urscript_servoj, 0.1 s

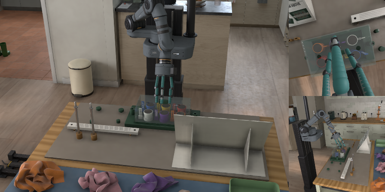R joints 90 -129 47 112 -98 19 94, 467 72 143, 46 1 -89, 45 -86 22, 67. Torso joints 920. Base. Camera 2206 321 1141, -86 -17 -48, -19 98 -2
servoj([1.5636, -2.2571, 0.8121, 1.9551, -1.7058, 0.3324, 1.6429])
rq_move(122)
set_torso([0.920])
set_base([0.000, 0.000, 0.0000])

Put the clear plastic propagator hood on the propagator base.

servoj([1.5640, -2.2571, 0.8099, 1.9567, -1.7053, 0.3310, 1.6422])
rq_move(118)
set_base([0.000, 0.000, -0.0001])
